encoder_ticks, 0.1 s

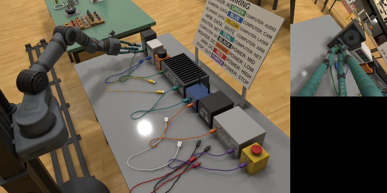R joints -76 33 69 73 80 -49 65, 701 456 68, 91 -1 -42, 42 -1 91, 25. Torso joints 706. Base. Camera 241 -908 963, 23 70 -67, 90 -42 -12
1185,2427,2835,2876,2954,1487,2783,25,706,0,0,2048

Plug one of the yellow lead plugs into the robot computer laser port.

1142,2497,2789,2976,2883,1471,2867,31,706,0,0,2048
